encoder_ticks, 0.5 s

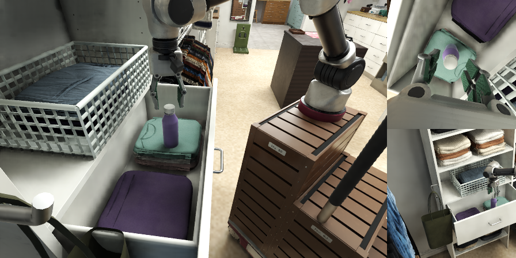R joints -78 41 65 0 74 105, 475 573 1029, 0 0 -100, 45 89 0, 60. Camera 11 855 1321, 62 -51 -59, -62 -78 3
1166,2518,2784,2049,2891,3237,60

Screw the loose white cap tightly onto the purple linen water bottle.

1165,2519,2781,2050,2894,3237,20
